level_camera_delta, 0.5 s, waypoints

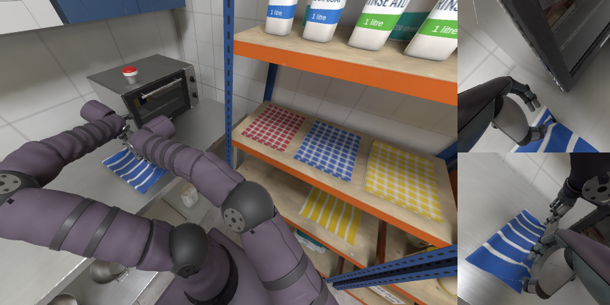R -314 552 446, 0 100 1, -85 -1 53, 34, tips 15 18 139, 24 66 140, 6 66 140, -9 32 70, -22 32 63. L -503 553 582, 0 100 0, 58 0 -81, 33, tips 15 -18 139, 24 -66 140, 6 -66 140, -9 -32 70, -22 -32 62. Camera 1000, 0 74 68, 100 0 0

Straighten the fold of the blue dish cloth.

R506526502506501510491t500506500i500496500m500496500r500500499l500500499 L508526490491483492488t500493499i500504499m500504499r500500498l500500499
